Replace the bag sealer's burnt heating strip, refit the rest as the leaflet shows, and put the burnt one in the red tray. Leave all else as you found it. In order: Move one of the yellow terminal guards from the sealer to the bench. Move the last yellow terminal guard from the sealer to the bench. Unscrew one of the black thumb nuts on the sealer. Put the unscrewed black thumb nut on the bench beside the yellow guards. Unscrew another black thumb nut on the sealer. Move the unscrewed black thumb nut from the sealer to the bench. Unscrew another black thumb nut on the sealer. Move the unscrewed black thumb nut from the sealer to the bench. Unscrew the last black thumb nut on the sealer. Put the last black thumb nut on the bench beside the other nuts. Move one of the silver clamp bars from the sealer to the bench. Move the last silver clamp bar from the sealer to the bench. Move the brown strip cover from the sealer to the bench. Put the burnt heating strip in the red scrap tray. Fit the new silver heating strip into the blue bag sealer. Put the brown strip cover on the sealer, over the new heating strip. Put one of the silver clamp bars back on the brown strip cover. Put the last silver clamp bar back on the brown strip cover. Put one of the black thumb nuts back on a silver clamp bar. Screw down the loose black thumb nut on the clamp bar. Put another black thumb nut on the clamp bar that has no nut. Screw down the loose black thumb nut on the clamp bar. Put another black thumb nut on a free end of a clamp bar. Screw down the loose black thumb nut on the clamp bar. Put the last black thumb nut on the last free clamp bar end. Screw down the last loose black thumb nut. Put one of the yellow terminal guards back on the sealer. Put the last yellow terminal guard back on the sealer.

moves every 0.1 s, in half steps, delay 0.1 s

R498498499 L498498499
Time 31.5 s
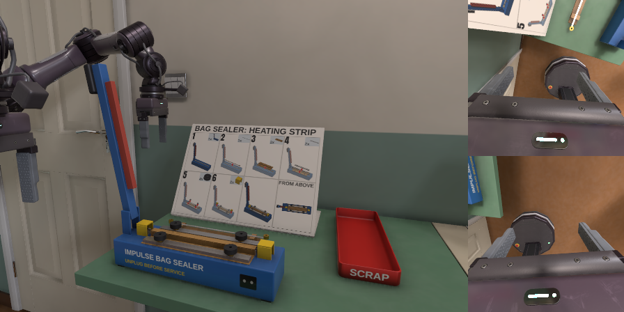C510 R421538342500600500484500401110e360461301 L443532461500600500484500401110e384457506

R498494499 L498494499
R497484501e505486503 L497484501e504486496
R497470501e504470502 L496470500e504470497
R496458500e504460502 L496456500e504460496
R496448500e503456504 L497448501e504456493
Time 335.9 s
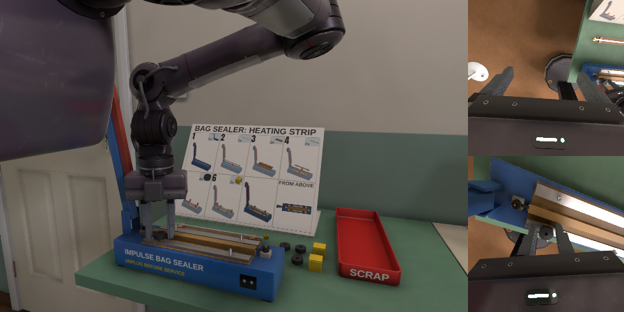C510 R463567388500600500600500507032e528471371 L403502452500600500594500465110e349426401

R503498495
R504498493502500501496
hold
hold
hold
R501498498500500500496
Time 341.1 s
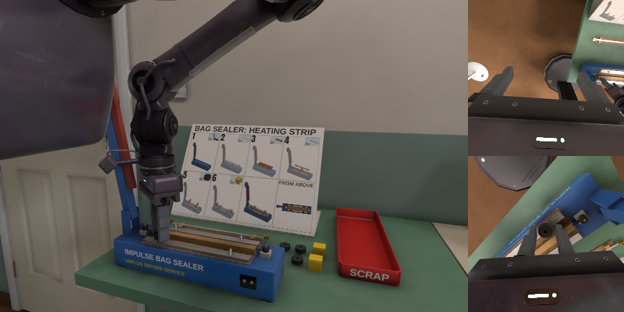C510 R463567388500600500458500591032e523456373 L403502452500600500594500465110e349426401

R501498498500604500500
R501498498500604500500e508524497
R501500498500604500500e506522496 Le504494504
R501500498500602500500e506528496
R502500496500602500500e507530495
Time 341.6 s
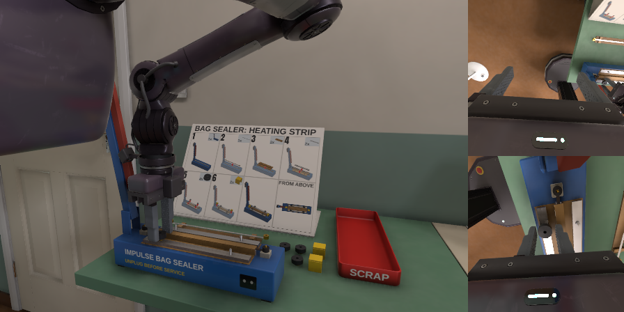C510 R463567388500600500554500584032e527464372 L403502452500600500594500465110e349425401

R501498498500602500500e507526495
R500498496500590500500e506518496
R502498496500570500500
R501498498500542500500
hold
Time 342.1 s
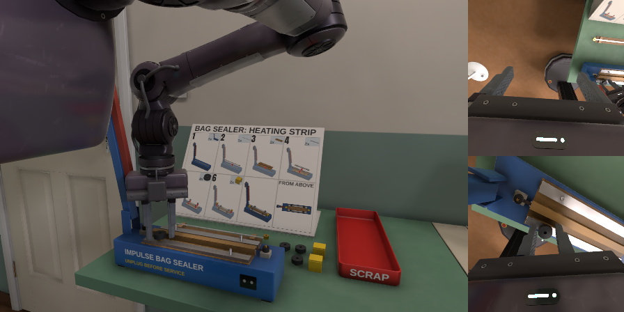C510 R464567387500600500599500513032e529470370 L403502452500600500594500465110e349426401

R501500498500502500500
hold
hold
R500498496
R498498495500500500496
hold
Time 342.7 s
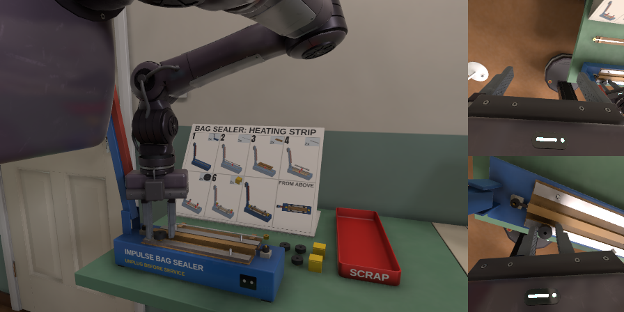C510 R464567387500600500600500506032e529470370 L403502452500600500594500465110e349426401

R499500497
hold
R501498498502500501496
hold
R499498497500500500496
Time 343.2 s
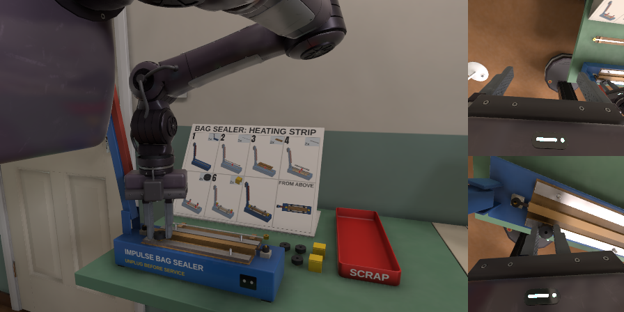C510 R463567387500600500600500506024e529471370 L403502452500600500594500465110e349426401

hold
hold
hold
R499498497500474500500
R499498497500444500500
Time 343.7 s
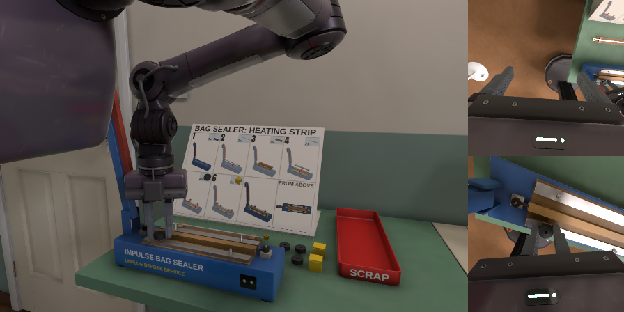C510 R463567387500600500600500509024e529471370 L404502452500600500594500465110e349426401

R499498497500420500500
R499498497499404502496e493476505
R499498497499398502500e490470506
R499498497502396501500e491472505
R499498497502396501500e491474505
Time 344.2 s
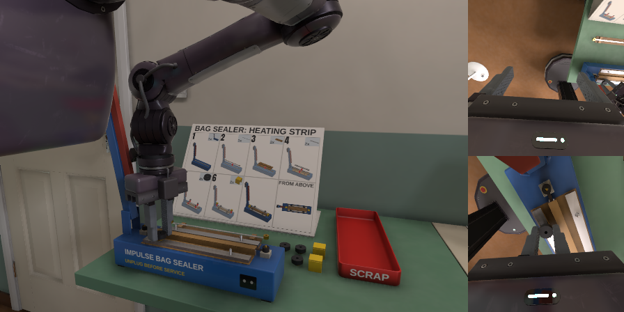C510 R463567387500600500559500581023e527465372 L404502452500600500594500465110e349425401

R499498497500396500500e488474505
R499500497500398500500e486472506
R499500497500398500500e487474505
R499500497500396500500e485474504
R499500497500396500500e485472504
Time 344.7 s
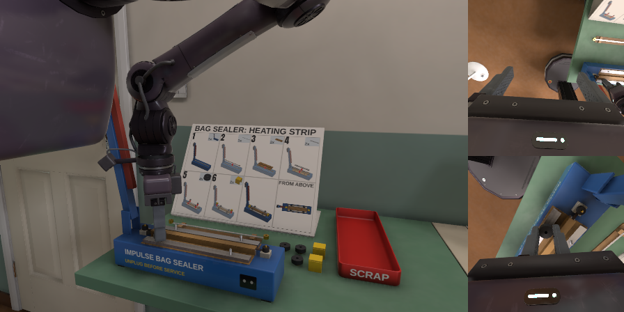C510 R463567387500600500474500596023e523458373 L404502452500600500594500465110e349426401

R499500497500396500500e482472505
R499500497500396500500e482472505
R499500497500398500500e481472502
R499500497500400500500e481474502
R499500497500414500500e483478503
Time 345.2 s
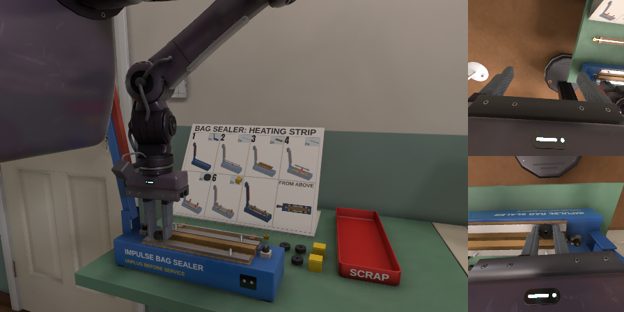C510 R463567387500600500405500530023e518449374 L404502452500600500594500465110e349426401

R499500497500434500500e486482502
R499500497500464500500e493492501
R499500497500488500500e497498501
hold
hold
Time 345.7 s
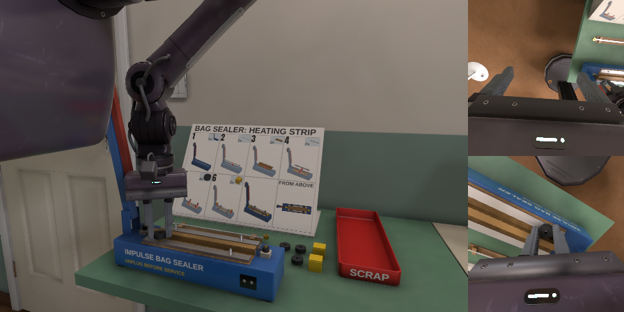C510 R463567387500600500402500479023e515445374 L403502452500600500594500465110e349426401

R499500497500502500515
R499500497500502500509
hold
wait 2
R504498497500500500496
hold
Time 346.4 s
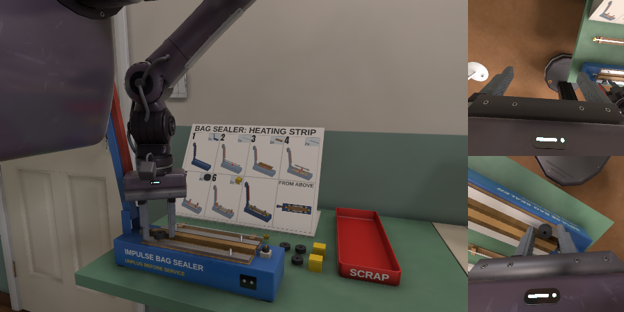C510 R463567387500600500402500479038e515445374 L403502452500600500594500465110e349426401

hold
hold
hold
R501500498500516500500
R501500498500540500500
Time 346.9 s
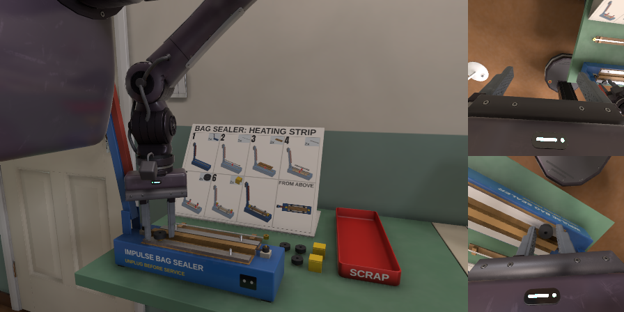C510 R463567387500600500402500479034e515445374 L403502452500600500594500465110e349426401

R501500498500566500500
R501500498500588500503
R502500496502600501500e519526498
R502498496500604500500
R499498497500602500500
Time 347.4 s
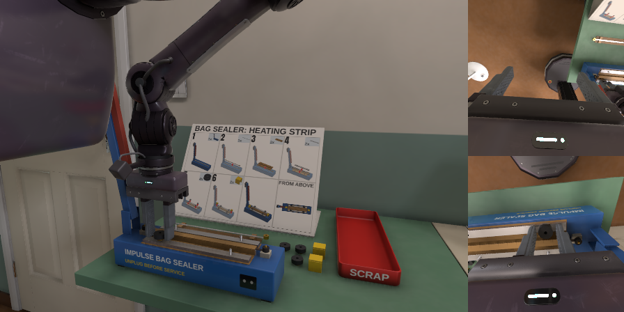C510 R463567387500600500411500546034e520451374 L404502452500600500594500465110e349426401

R501500498500602500503
R502500496500604500495e513528495
R501500498501604498500e510524498
R499498497500602500500e511528496
R502498496500602500505e514528494
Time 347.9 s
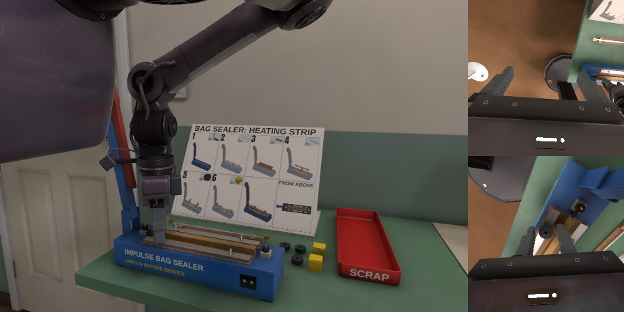C510 R463567387500600500491500600037e524459373 L403502452500600500594500465110e349426401

R502500496500604500500e512530495
R501500498500604500500e512526495
R501500498500602500500e509526495
R501500498500604500500e509524495
R499500497500594500500
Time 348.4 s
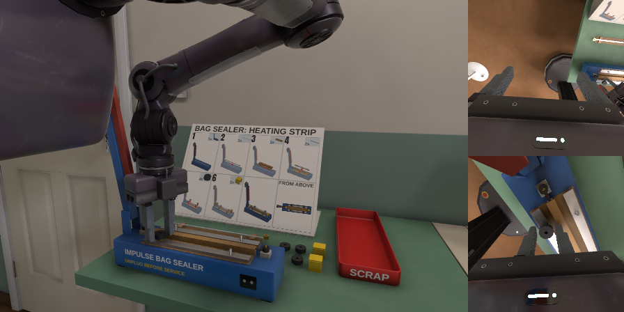C510 R463567387500600500572500569032e528467371 L403502452500600500594500465110e349426401

R502498496500576500500
R501498498500550500500
R501500498500522500500
hold
hold
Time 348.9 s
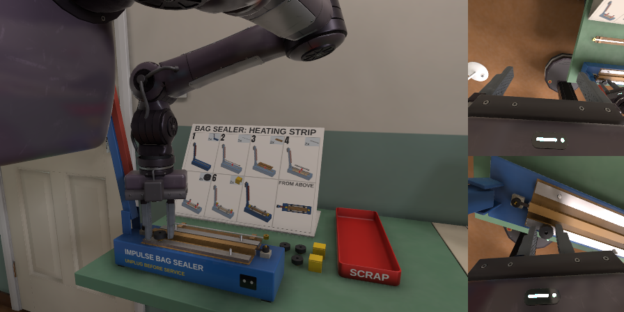C510 R463567387500600500600500506032e529471370 L404502452500600500594500465110e350426401

R502496496
R502494496500500500496
R502496496
hold
R502498496500500500496
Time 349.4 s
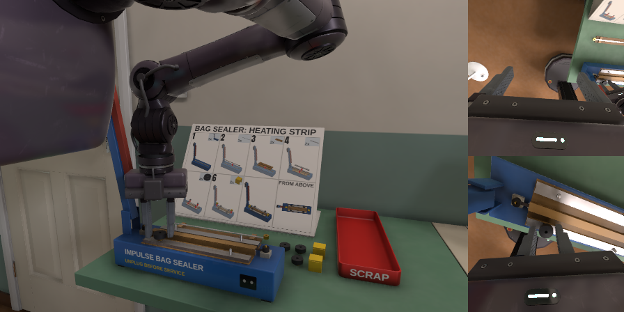C510 R463566387500600499600500506028e529471370 L403502452500600500594500465110e350427401

hold
R501498498502500501496
hold
R501498498500500500500
hold
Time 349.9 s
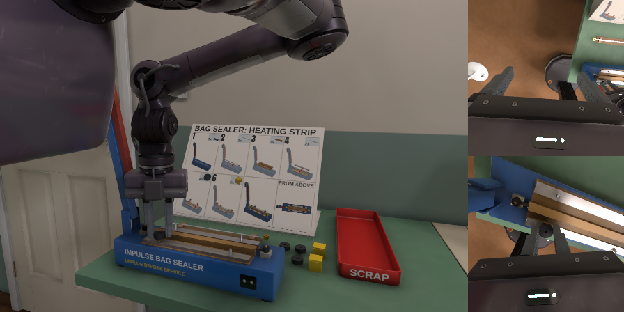C510 R463566387500600500600500506024e530471370 L403502452500600500594500465110e350427401

hold
R501498498500474500500
R501498498500444500500
R502498496500420500506
R502498496502404501500e493476505
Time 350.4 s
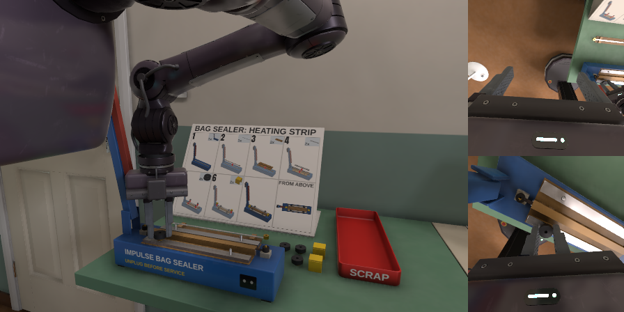C510 R463566387500600499598500521023e529470370 L403502452500600500594500465110e350427401

R502498496502398501500e488470505
R502498496500398500500e486472506
R502498496500398500500e488476505
R502496496500396500500e488474505
R502496496500396500500e484472505
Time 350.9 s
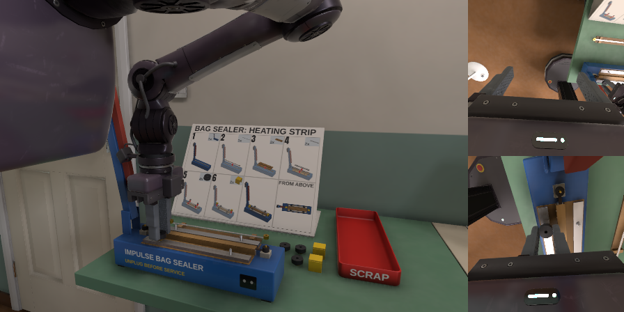C510 R463566387500600500533500594023e527463372 L403502452500600500594500465110e350427401

R502496496500396500500e487472505
R502496496500396500500e487472505
R502496496500396500500e485472504
R502496496502396501500e483472503
R502496496502398501500e483470503
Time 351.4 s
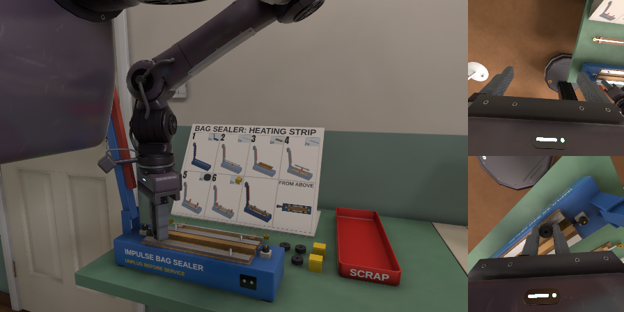C510 R463566387500600500446500584023e522455373 L403502452500600500594500465110e349426401

R502494496500398500500e481470502
R502494496500400500500e482472500
R502494496500414500500e482476500
R502494496500434500500
R502494496500464500500
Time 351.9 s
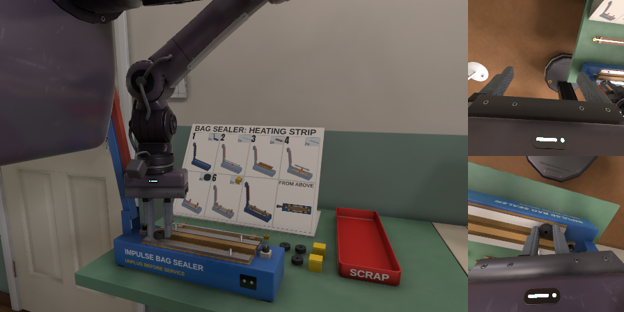C510 R463566387500600500400500503023e517447373 L403502452500600500594500465110e350427401

hold
R501500498500498500500
hold
hold
hold
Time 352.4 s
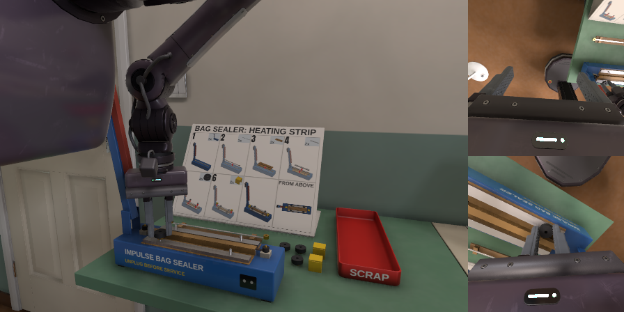C510 R463566387500600500402500479023e517446373 L403502452500600500594500465110e350427401

R499496497
R499494497
R501490498502500501500
R503486499502502501500
R512482499500512500500
R520480501500524500500
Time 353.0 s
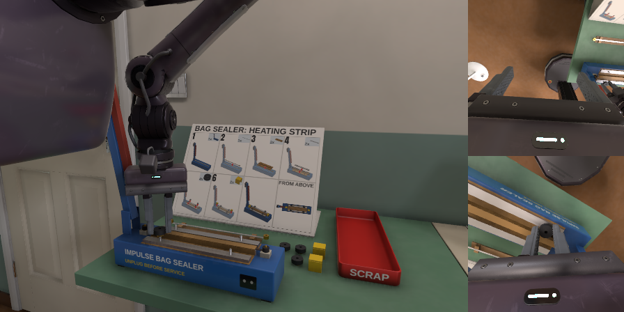C510 R463564387500600500402500480023e517445373 L403502452500600500594500465110e350427401

R526478502500532500500
R530480502500534500500
R537486503500536500500
R543494503500536500500
R547498503500536500500e534500477
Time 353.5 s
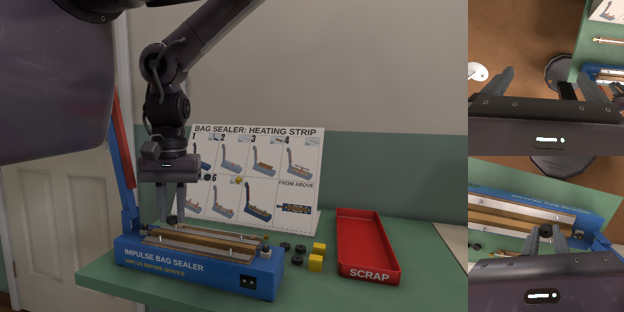C510 R469559388500600500400500506023e525443367 L403502452500600500594500465110e350427401

R547500503500536500500e531500478
R547498505500536500500e531504478
R547498505501538498500e529506477
R545500504501538498500e529506477
R545500504500536500500e536518473
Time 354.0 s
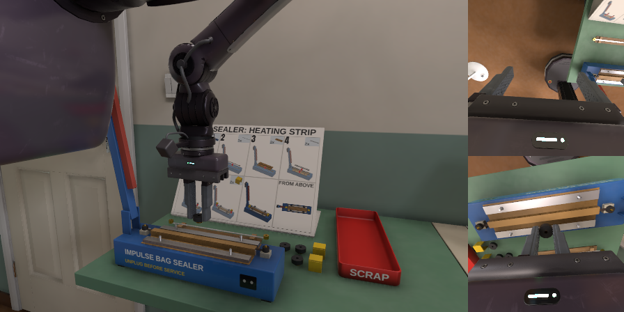C510 R482559390500600500409500541023e535444361 L403502452500600500594500465110e349427401

R547500505500536500500e541528471
R549500504500536500500
R547502503500536500500
R543504503501536498500
R540504504501536498500
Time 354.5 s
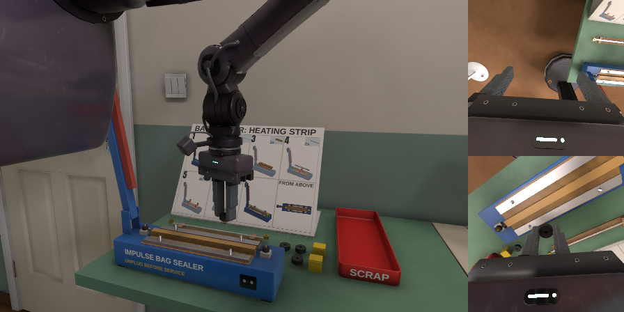C510 R497559392500600500431500573023e544448352 L404502452500600500594500465110e349427401

R540506504500536500500e525530477
R543508503500536500500
R543508503500536500500
R543506503500536500500
R541506503500536500500
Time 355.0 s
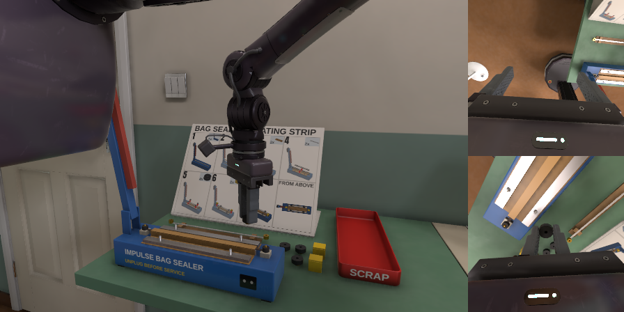C510 R508561394500600500461500592023e550454346 L404502452500600500594500465110e349427401

R540508504501538498500
R540510504501538498500
R534514503500536500500
R524520501502536501500
R518524500502536501500
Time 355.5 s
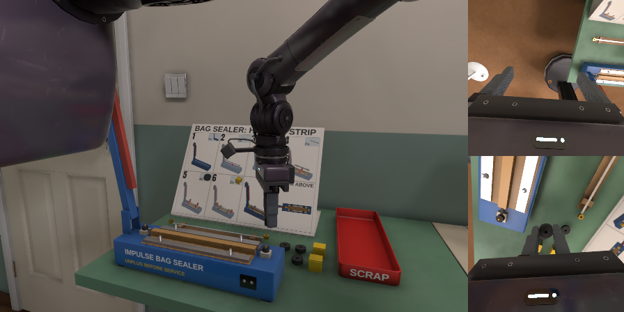C510 R520564396501600500496500600023e554457341 L404502452500600500594500465110e349427401

R515526501500536500500
R513528502501536498500
R513528502501534498500e500530504
R509532500500524500500e500532504
R505536498500514500500
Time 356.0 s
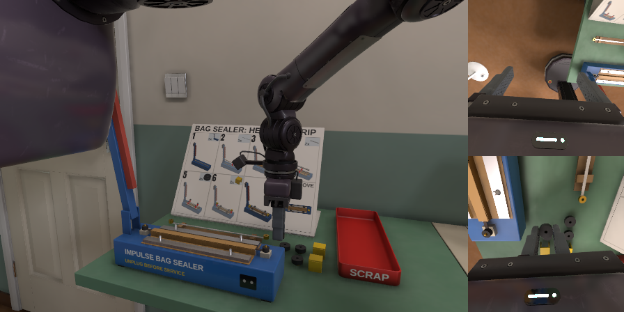C510 R524571396501600500528499596023e555464341 L404502452500600500594500465110e350427401

R502538496
R499538497
R499528497
R498516499
hold
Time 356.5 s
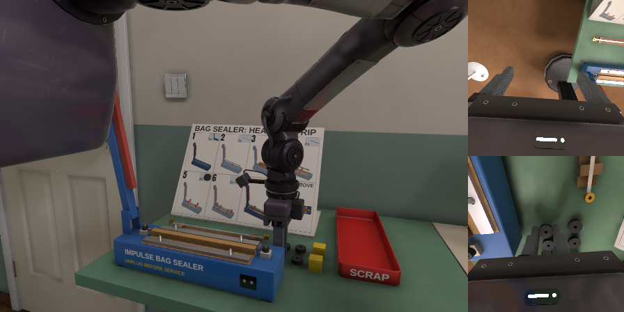C510 R525582396501600500537500593023e554470343 L404502452500600500594500465110e349427401

R499500497
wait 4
R498498499
hold
R498498499
hold
hold
hold
R499500497
R499502497
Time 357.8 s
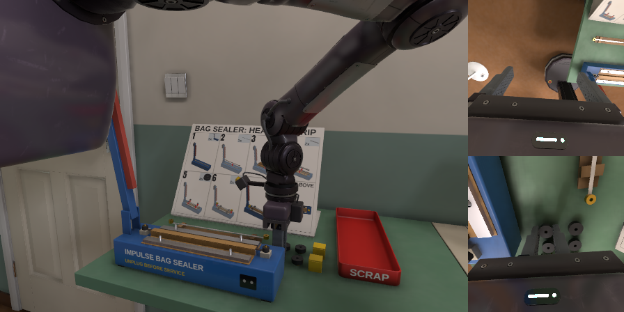C510 R525583397501600500536500593023e553470343 L404502452500600500594500465110e349427401

R501502498
R501502498
hold
R499502497
hold
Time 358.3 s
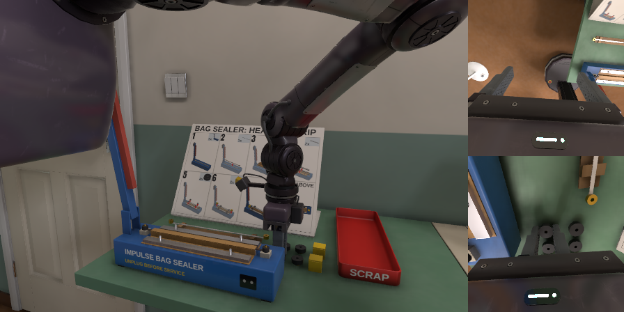C510 R525584397501600500536500593023e553471343 L404502452500600500594500465110e349427401

R499498497
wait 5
R501498498500500500515
R501498498499500502510
hold
R499500497
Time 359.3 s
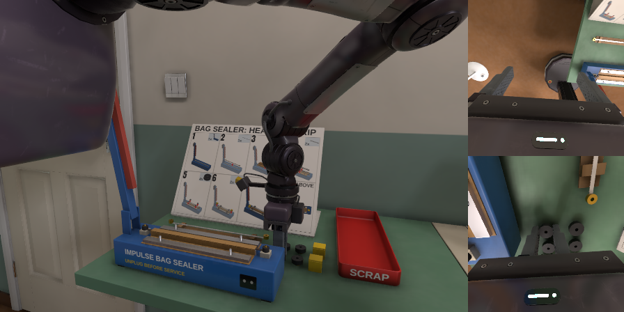C510 R525584396500600500536500593023e553471343 L404502452500600500594500465110e349427401

hold
hold
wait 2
R498492499503500499500
R498486499
R498476499
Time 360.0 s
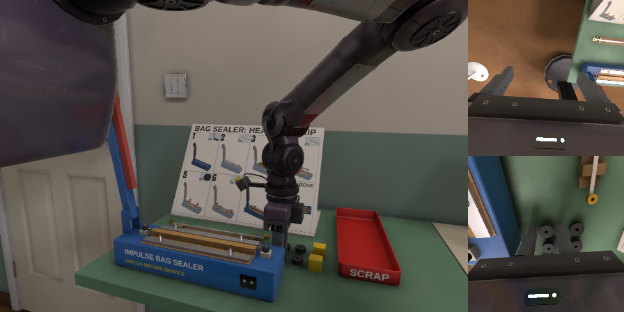C510 R525583397500600500536500593033e554471343 L404502452500600500594500465110e349427401

R498464499500500500503
R494452499
R487446498502498501496
R482438500
R474436498
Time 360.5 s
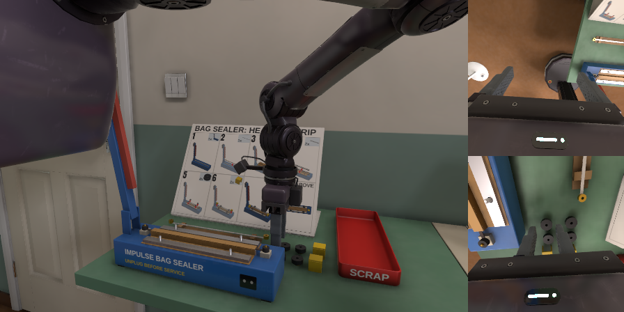C510 R523574397500600501536499593033e555466340 L404502452500600500594500465110e349427401

R454450493498500499496e489476517
R434468489e482484531
R425478490500500500496e480492535
R422482490
R424494491500500500496
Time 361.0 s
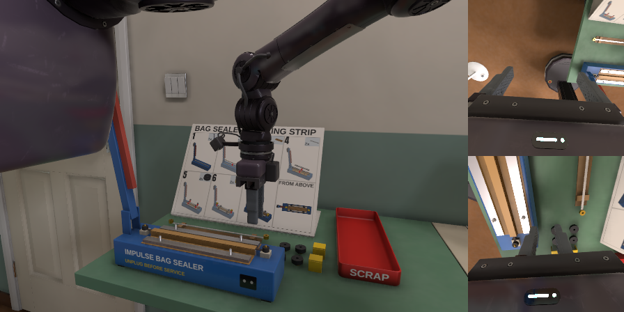C510 R509561395500600501536499593032e553461344 L404502452500600500594500465110e350427400

R426502492500500500496
R429506494499500502495
R435510497
R454516497500500500500
R478518500
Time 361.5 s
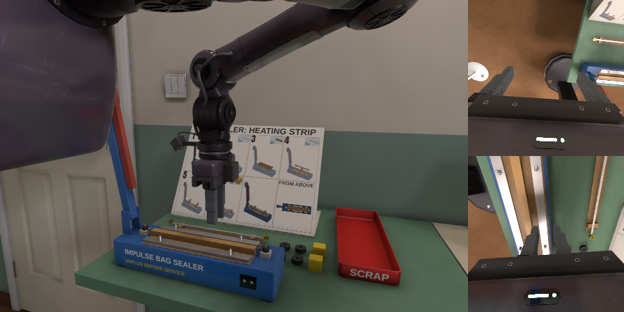C510 R489562394500600501536499593020e545463356 L404502452500600500594500465110e350427400

R493516501
R499514497
R502510496
R501506498
hold
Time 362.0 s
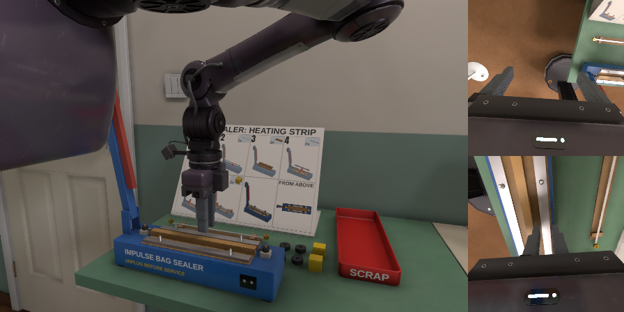C510 R486566394500600501536499593020e542466359 L404502452500600500594500465110e350427400

hold
hold
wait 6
R502502496
R502504496
R499504497
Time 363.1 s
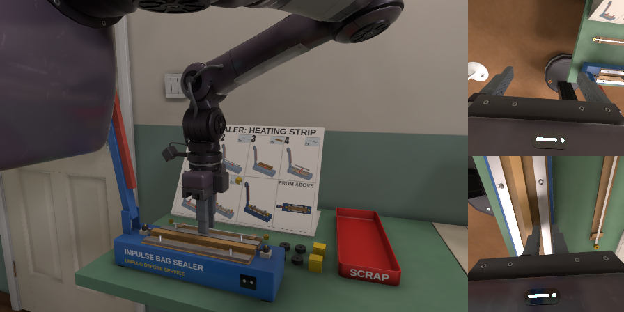C510 R486567394500600501536499593020e543466359 L403502452500600500594500465110e350427400

R499506497
R501506498
R501506498
R502504496
R502504496500502500500
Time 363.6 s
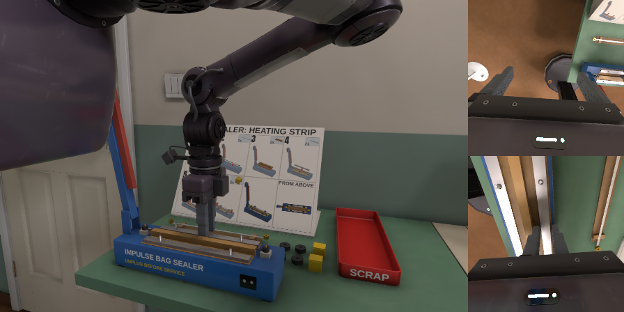C510 R486569394500600501536499593020e542467359 L404502452500600500594500465110e350427400

R501506498e495498506
R499506497
hold
R502502496499500502500
R501500498
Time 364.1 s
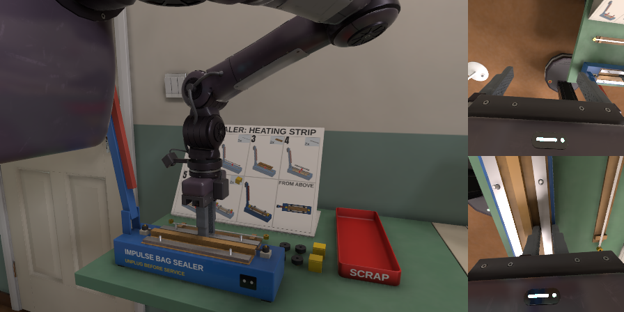C510 R486570394500600501536499593020e542467359 L403502452500600500594500465110e349426401

R501500498500500500500
hold
hold
R501500498500500500492
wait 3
R499498497
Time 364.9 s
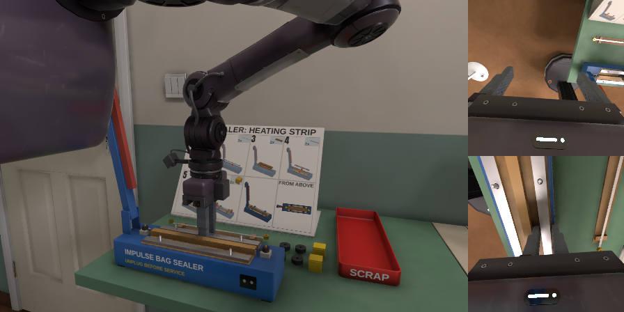C510 R486570394500600500536500593020e542468359 L404502452500600500594500465110e349426401

R499498497500500500494
hold
R501498498500500500494
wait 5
R502496496
R502492496
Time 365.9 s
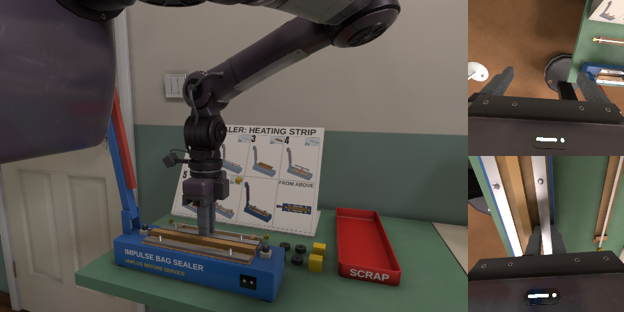C510 R486570394500600500536500593015e542468359 L404502452500600500594500465110e349426401

R501490498
R499490497
R499490497
R501490498
R501490498
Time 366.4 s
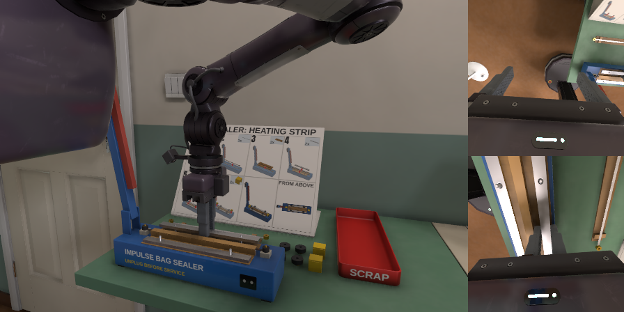C510 R486568394500600500536500593015e542467359 L404502452500600500594500465110e349426401

R499490497
R500490496
R502490496
R501490498
R501492498
